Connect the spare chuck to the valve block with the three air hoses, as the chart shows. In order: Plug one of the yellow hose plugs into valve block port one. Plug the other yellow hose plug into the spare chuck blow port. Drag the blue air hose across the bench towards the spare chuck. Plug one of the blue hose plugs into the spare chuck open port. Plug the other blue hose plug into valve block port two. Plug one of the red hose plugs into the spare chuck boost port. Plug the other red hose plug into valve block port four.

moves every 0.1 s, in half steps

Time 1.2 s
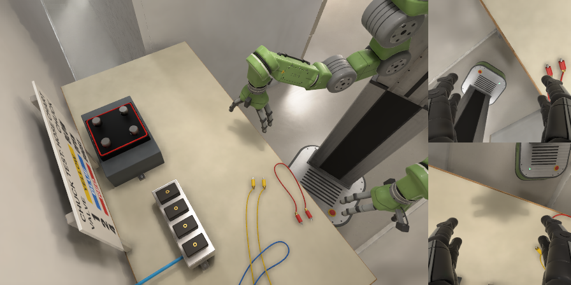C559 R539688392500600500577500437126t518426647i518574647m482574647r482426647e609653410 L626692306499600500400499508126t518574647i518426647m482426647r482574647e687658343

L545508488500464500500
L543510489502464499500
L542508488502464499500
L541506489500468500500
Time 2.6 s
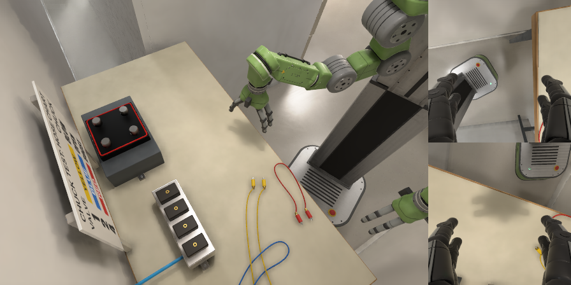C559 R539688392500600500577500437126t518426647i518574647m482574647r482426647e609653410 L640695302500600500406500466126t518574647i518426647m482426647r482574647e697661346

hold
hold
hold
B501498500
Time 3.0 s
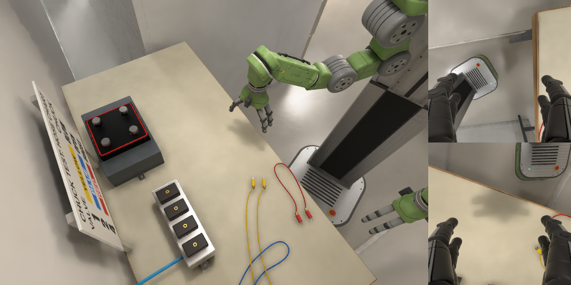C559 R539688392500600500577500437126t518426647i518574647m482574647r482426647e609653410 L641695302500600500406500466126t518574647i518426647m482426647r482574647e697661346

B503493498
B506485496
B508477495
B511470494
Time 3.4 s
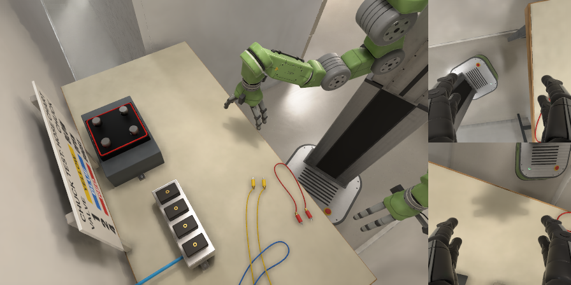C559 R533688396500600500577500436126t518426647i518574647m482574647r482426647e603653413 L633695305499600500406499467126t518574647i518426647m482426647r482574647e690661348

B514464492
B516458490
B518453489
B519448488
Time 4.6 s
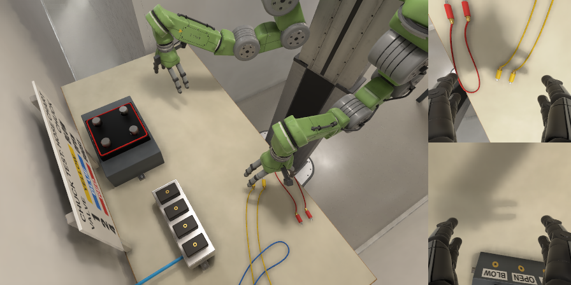C559 R460689441500600500569500427126t518426647i518574647m482574647r482426647e535653449 L549695339500600500402500478126t518574647i518426647m482426647r482574647e614661374

B521443486
B520446487
B519451489
B517456490
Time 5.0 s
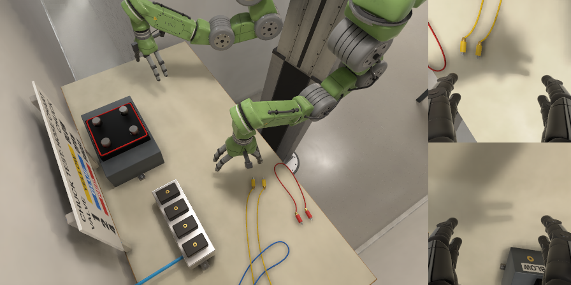C559 R439689457500600500566499425126t518426647i518574647m482574647r482426647e513653462 L524695352500600500402500482126t518574647i518426647m482426647r482574647e589661385

B514462491
B512469493
B510475495
B507482496
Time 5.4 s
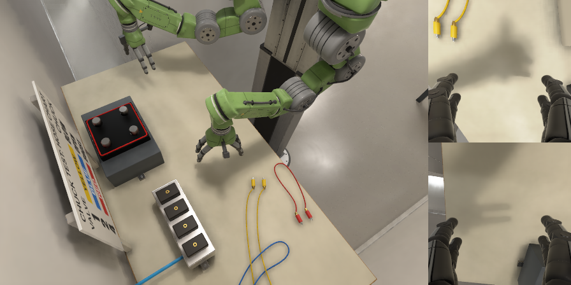C559 R427689467500600500564500424126t518426647i518574647m482574647r482426647e501653471 L510695360500600500401500484126t518574647i518426647m482426647r482574647e575661392

B503490497
hold
hold
hold
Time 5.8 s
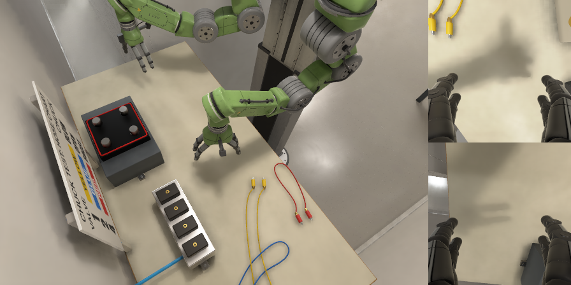C559 R426688468500600500564500423126t518426647i518574647m482574647r482426647e498653473 L509695361500600500401500484126t518574647i518426647m482426647r482574647e572661393

hold
hold
hold
R501496502 L501500502
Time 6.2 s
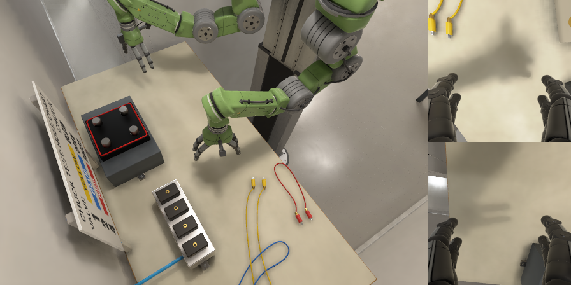C559 R426688468500600500564500423126t518426647i518574647m482574647r482426647e498653473 L508695361500600500401500484126t518574647i518426647m482426647r482574647e572661393

R503486500e500488500 Le501498502
R504476499e502476499 Le504494502
R504468499e500470500 L504500499e501494502
R503464500e500470500 Le501496502
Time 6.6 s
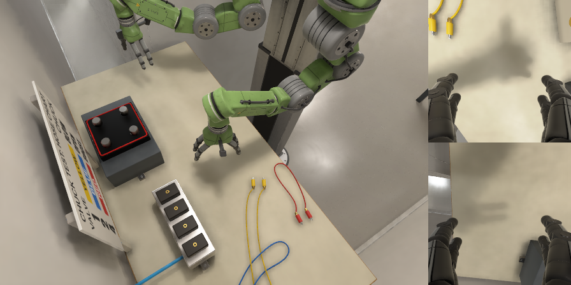C559 R426683468500600500564500423126t518426647i518574647m482574647r482426647e498649473 L509695361500600500401500484126t518574647i518426647m482426647r482574647e572660393

R501464502e500468500 Le501496502
R501468502e500468500 Le501494502
R501472502e500472500 L501498502e504490502
R503478500e500478500 Le504490502
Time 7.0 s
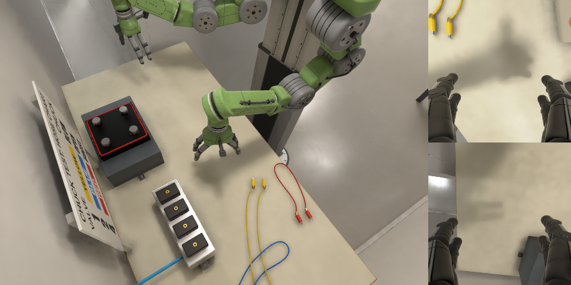C559 R426677468500600500564500423126t518426647i518574647m482574647r482426647e498642473 L508695361500600500401500484126t518574647i518426647m482426647r482574647e573658394

Re502488499 Le503496500
hold
hold
hold
L512502492500502500500t500499500i500501500m500501500r500499500
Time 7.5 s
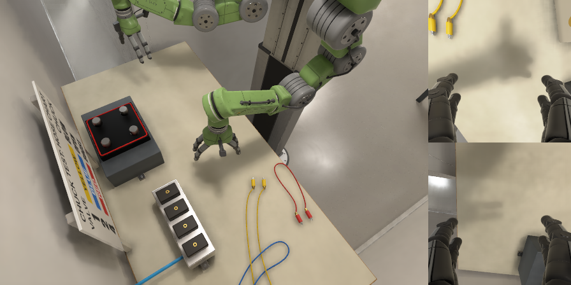C559 R426676468500600500564500423126t518426647i518574647m482574647r482426647e498641473 L508695361500600500401500484126t518574647i518426647m482426647r482574647e573657394

L523506481500504500500t500493500i500507500m500507500r500493500e513494502
L535512470500506500500t500488500i500512500m500512500r500488500e519488507
L544514462500506500500t500489500i500511500m500511500r500489500
L547518460500506500500t500491500i500511500m500511500r500489500
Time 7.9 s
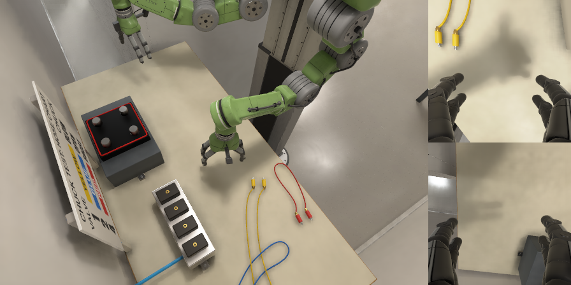C559 R426676468500600500564500423126t518426647i518574647m482574647r482426647e498640473 L515697355500600501401500488110t518563647i518437647m482437647r482563647e577656395

L546520458498508501500t500494500i500511500m500511500r500489500
L546520458497508500500t500495500i500511500m500511500r500489500
L544520460499508498500t500495500i500511500m500511500r500489500
L546518461500508500500t500494500i500511500m500511500r500489500
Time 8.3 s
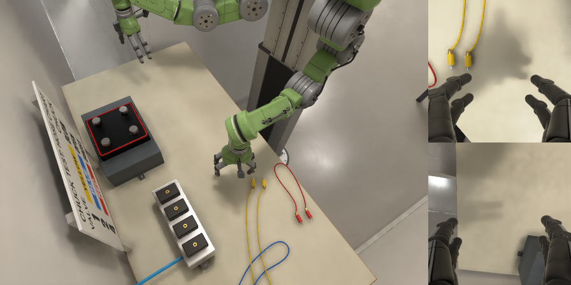C559 R426676468500600500564500423126t518426647i518574647m482574647r482426647e498640473 L524702346500600500400500494090t518556647i518449647m482449647r482551647e579657396

L548518461500506500500t500492500i500511500m500511500r500489500
L550518463499506498500t500492500i500511500m500511500r500489500e504512502
L547518465497508500500t500491500i500512500m500512500r500488500
L541516468497506500500t500491500i500512500m500512500r500488500
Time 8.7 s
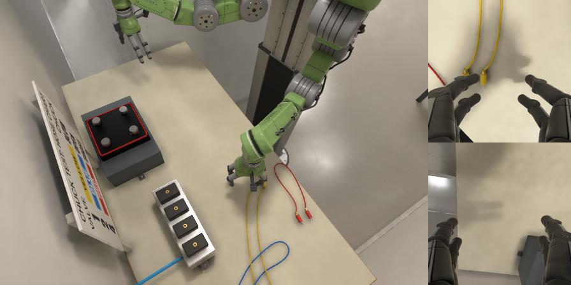C559 R426676468500600500564500423126t518426647i518574647m482574647r482426647e498641473 L534706337499600500400499500068t518546647i518462647m482462647r482538647e581660396

L535516470499504498500t500491500i500512500m500512500r500488500
L526514478500504500500t500490500i500513500m500513500r500487500
L520508486t500488500i500506500m500506500r500494500
L510504494t500488500i500506500m500506500r500494500
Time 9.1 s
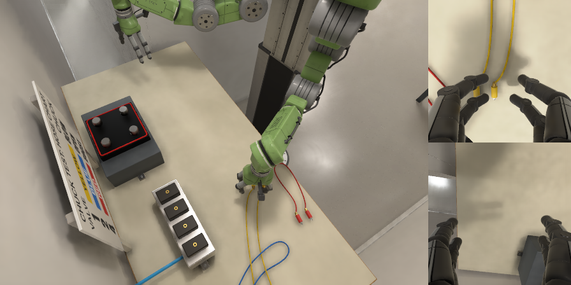C559 R426676468500600500564500423126t518426647i518574647m482574647r482426647e498640473 L540709332499600500400499502042t518534647i518476647m482476647r482524647e580660396

L504500499499500498500t500487500
Lt500493498i500513496m500513496r500487496
Lt500498500i500501500m500501500r500499500
Lt500496500i500502500m500502500r500498500
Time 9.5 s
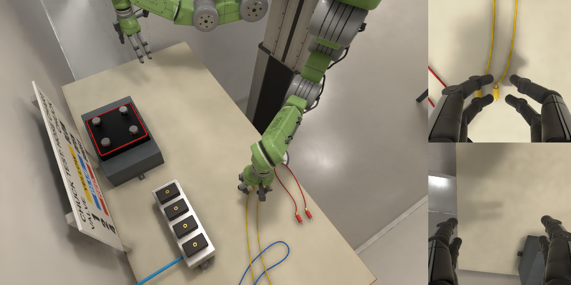C559 R426676468500600500564500423126t518426647i518574647m482574647r482426647e498640473 L541709332500600500400500502023t518523646i518484645m482484645r482516645e580660396

L503502500t500493499i500506499m500506499r500494499
L504504502t500499500i500500501m500500501r500500501
L505504506t500496499i500505499m500505499r500495499
L506506508t500500501i500496501m500496501r500504501
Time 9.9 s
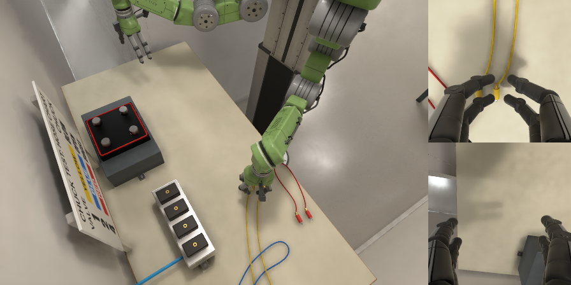C559 R426676468500600500564500423126t518426647i518574647m482574647r482426647e498640473 L541710332500600500400500502019t518519646i518485646m482485646r482515646e581660396

L506508508
L505508506500498500500
L505508506
L504508505
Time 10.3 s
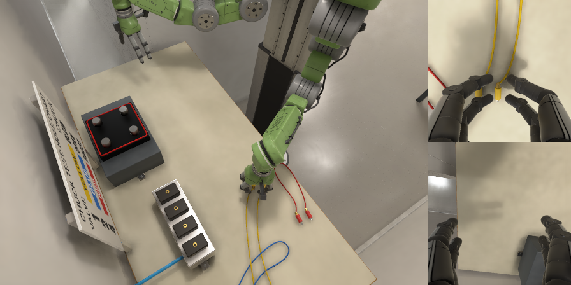C559 R426676468500600500564500423126t518426647i518574647m482574647r482426647e498640473 L542712334500600500400500502020t518518647i518482646m482482646r482518646e582661398

L505510503
L505510503
L505510503
L503510503
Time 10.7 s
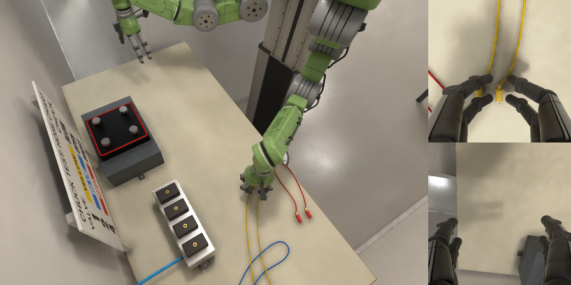C559 R426676468500600500564500423126t518426647i518574647m482574647r482426647e498640473 L543714334500600500400500501020t518518647i518482646m482482646r482518646e582662399

L501510502
L501512502
L503512500
L503510500
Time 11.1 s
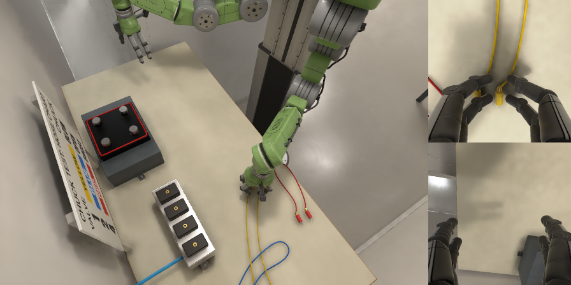C559 R426676468500600500564500423126t518426647i518574647m482574647r482426647e498640473 L543717334500600500400500502020t518518647i518482646m482482646r482518646e582663399

L503510500
L501510502
L501498502t500501500
hold
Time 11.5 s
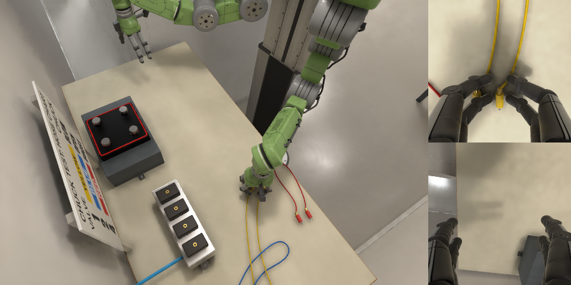C559 R426676468500600500564500423126t518426647i518574647m482574647r482426647e498641473 L542718334500600500400500502020t518518646i518481646m482482646r482518646e582663399

hold
hold
hold
L503500500
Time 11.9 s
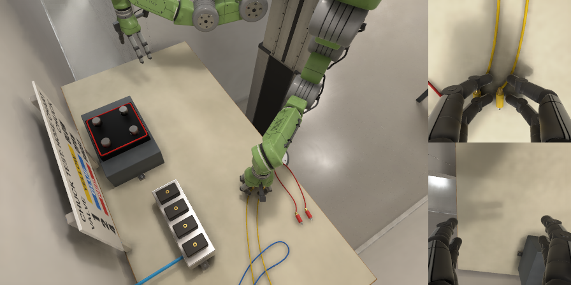C559 R426676468500600500564500423126t518426647i518574647m482574647r482426647e498640473 L542718334500600500400500502021t518518646i518481646m482482646r482518646e582663399

hold
hold
hold
Lt500496500i500506500
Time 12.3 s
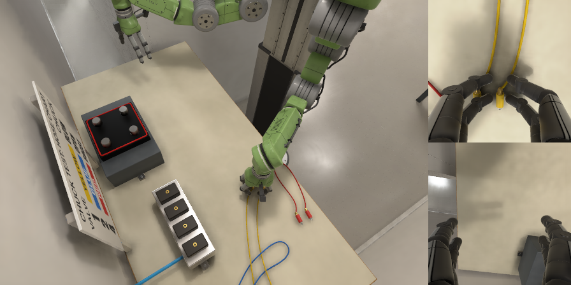C559 R426676468500600500564500423126t518426647i518574647m482574647r482426647e498640473 L543718334500600500400500502021t518518646i518481646m482482646r482518646e582663399

Lt500491500i500509500
Lt500492500
hold
hold
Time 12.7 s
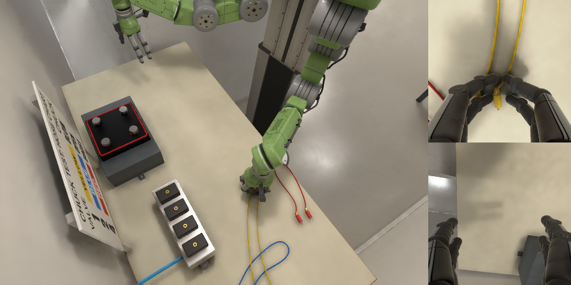C559 R426676468500600500564500423126t518426647i518574647m482574647r482426647e498640473 L542718334500600500400500502005t518511647i518490647m482482646r482518646e582663399

hold
hold
hold
hold
hold
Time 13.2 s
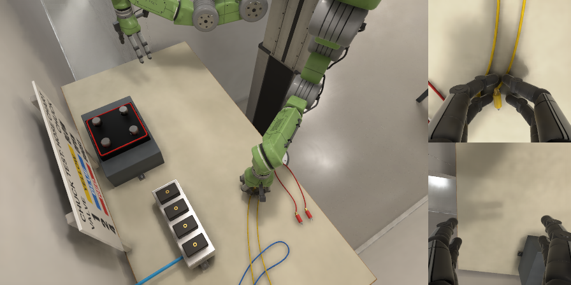C559 R426676468500600500564500423126t518426647i518574647m482574647r482426647e498640473 L543718334500600500400500502004t518511647i518490646m482482646r482518646e582663399

L503502500
hold
L501504502
L501506502
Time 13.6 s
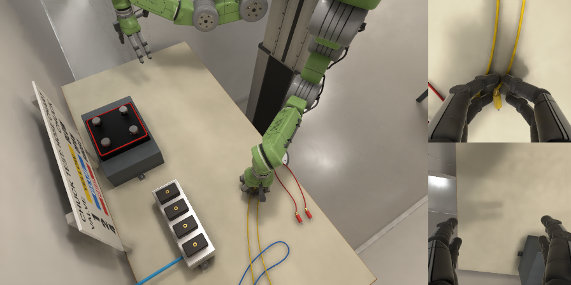C559 R426676468500600500564500423126t518426647i518574647m482574647r482426647e498640473 L542718334500600500400500502004t518510646i518490646m482482646r482518646e582663399

L503506500
L503498500
hold
hold
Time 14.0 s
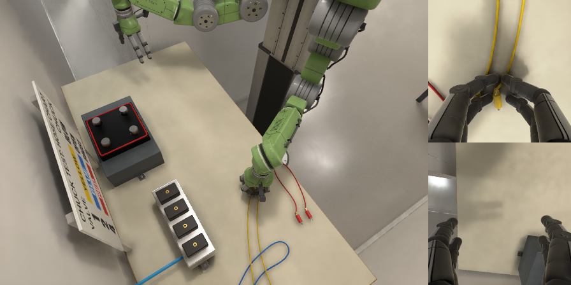C559 R426676468500600500564500423126t518426647i518574647m482574647r482426647e498641473 L542718334500600500400500502004t518510646i518490646m482482646r482518646e582663399

hold
hold
hold
hold
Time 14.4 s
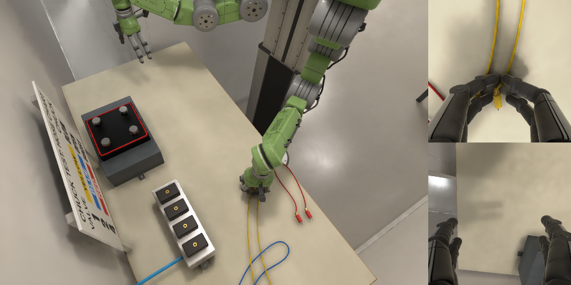C559 R426676468500600500564500423126t518426647i518574647m482574647r482426647e498640473 L542718334500600500400500502004t518510646i518490646m482482646r482518646e582663399

L506494500500494500500
L508488501500490503500
L510484502500484503500
L510484502500480500500
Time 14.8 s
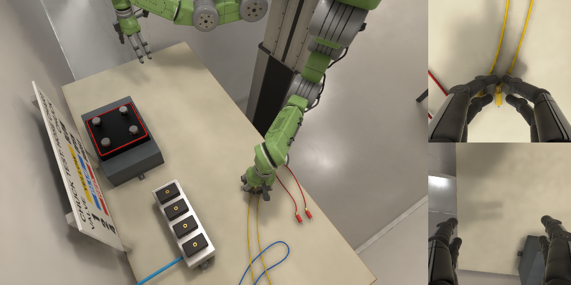C559 R426676468500600500564500423126t518426647i518574647m482574647r482426647e498640473 L544716334499600500400499492004t518510646i518490646m482482646r482518646e583663400

L507490502
L503498500500496500500
L501500502
hold
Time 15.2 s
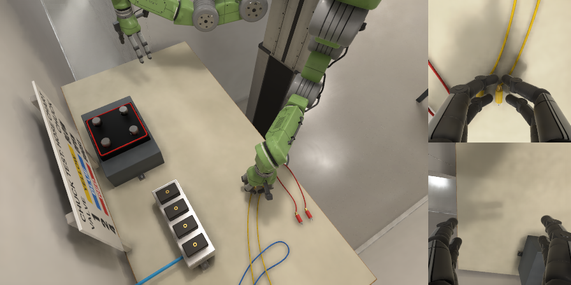C559 R426676468500600500564500423126t518426647i518574647m482574647r482426647e498640473 L544715334499600500401499489004t518510646i518490646m482482646r482518646e583663400

Lt500511500i500491500
Lt500517501
Lt500527504i500483504
Lt500527502i500483503
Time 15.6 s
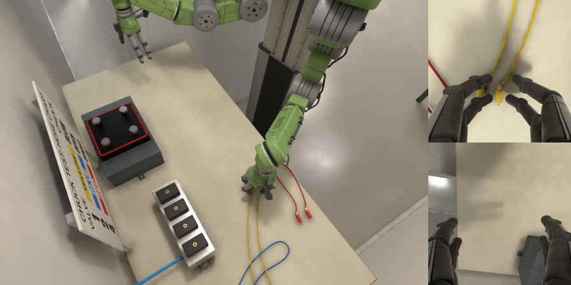C559 R426676468500600500564500423126t518426647i518574647m482574647r482426647e498640473 L544715334499600500401499489037t518531649i518478648m482482646r482518646e583663400

Lt500527500i500483503
Lt500525498i500482501
Lt500518498i500482500
Lt500512499i500482500
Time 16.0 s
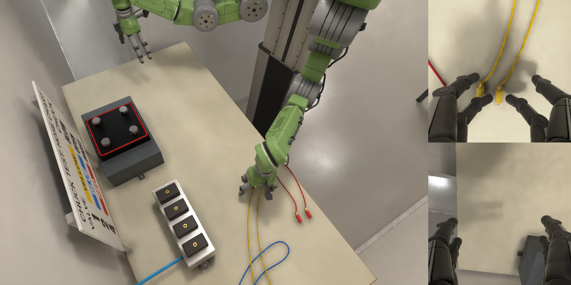C559 R426676468500600500564500423126t518426647i518574647m482574647r482426647e498640473 L544715334499600500401499489087t518560648i518457650m482482646r482518646e583663400

Lt500509499i500482498
Lt500508499i500482497
Lt500508499i500482496
Lt500507499i500486497
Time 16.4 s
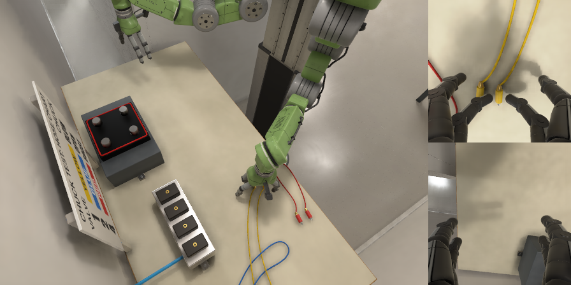C559 R426676468500600500564500423126t518426647i518574647m482574647r482426647e498640473 L544715334499600500401499489118t518570647i518436647m482482646r482518646e583663400

Lt500507499i500490498
Lt500507498i500493499
L503500500t500508497i500494499
L503502500t500508496i500494498
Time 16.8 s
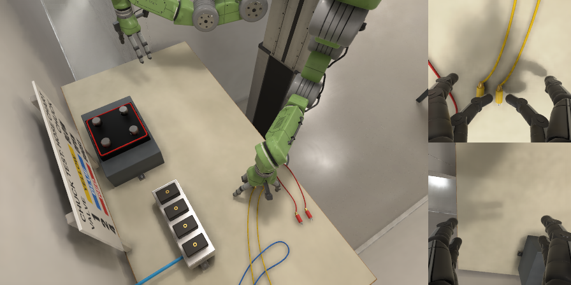C559 R426676468500600500564500423126t518426647i518574647m482574647r482426647e498640473 L544715334499600500401499489126t518580644i518426646m482482646r482518646e583663400

L503504500502500499500t500507497i500494498
L500504500t500506498i500494498
L500504500
L501506502i500496499
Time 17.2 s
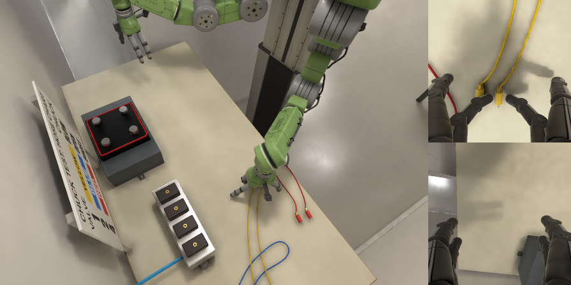C559 R426676468500600500564500423126t518426647i518574647m482574647r482426647e498640473 L544716334500600500401500489126t518587641i518420643m482482646r482518646e582663399

L501504502t500499500i500497499
L501504502t500498500
L503506500
L503506500
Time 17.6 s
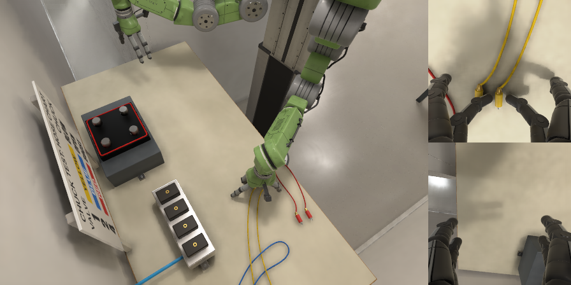C559 R426676468500600500564500423126t518426647i518574647m482574647r482426647e498640473 L544718334500600500401500489126t518585642i518418643m482482646r482518646e583663399

L501504502t500501500
L501504502
L501506502
L503506500
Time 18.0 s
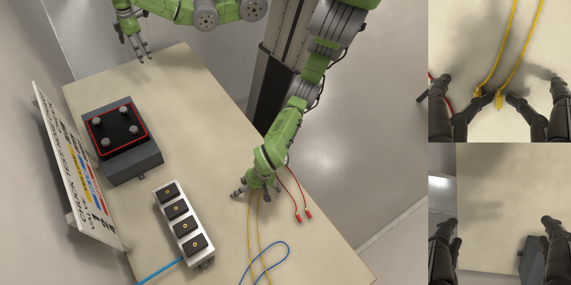C559 R426676468500600500564500423126t518426647i518574647m482574647r482426647e498640473 L544719334500600500401500489126t518586642i518418643m482481646r482518646e583664399

L503500500
hold
hold
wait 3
Lm500505500r500495500
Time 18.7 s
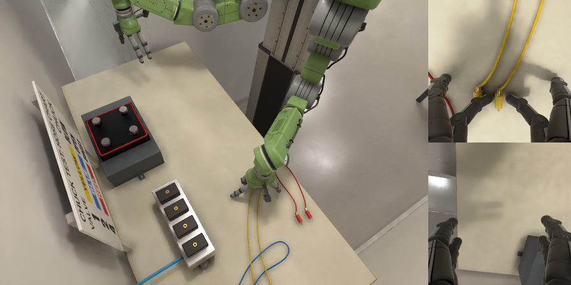C559 R426676468500600500564500423126t518426647i518574647m482574647r482426647e498640473 L544719334500600500401500489126t518586642i518418643m482482646r482518646e583664399

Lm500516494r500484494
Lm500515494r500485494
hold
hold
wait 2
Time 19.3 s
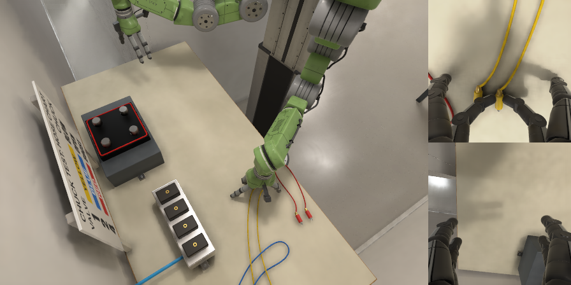C559 R426676468500600500564500423126t518426647i518574647m482574647r482426647e498640473 L544719334500600500401500489126t518586642i518418643m482487645r482512644e583664400

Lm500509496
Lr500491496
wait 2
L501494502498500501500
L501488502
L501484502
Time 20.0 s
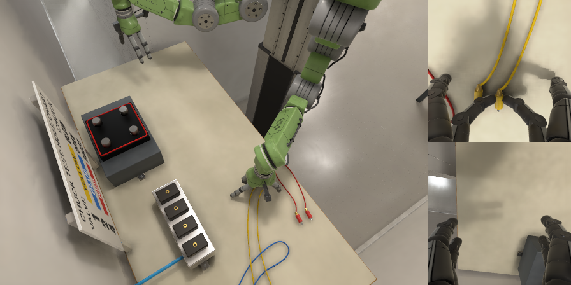C559 R426676468500600500564500423126t518426647i518574647m482574647r482426647e498640473 L544717334499600500401499489126t518586642i518418643m482487645r482512644e583664400

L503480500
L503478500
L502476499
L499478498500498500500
